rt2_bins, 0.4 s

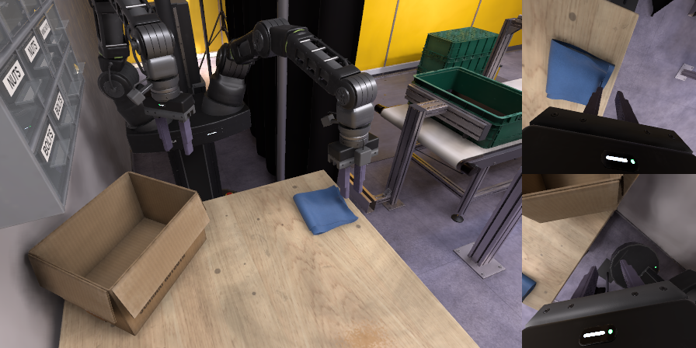R 452 -89 142, -1 0 -100, -64 -76 0, 50. L 677 300 48, 10 6 -99, -8 100 6, 30. Camera 1176 -117 592, -74 26 -62, 35 94 -3

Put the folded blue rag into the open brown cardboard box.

0 128 128 128 128 128 128 139 119 115 140 115 131 206 186
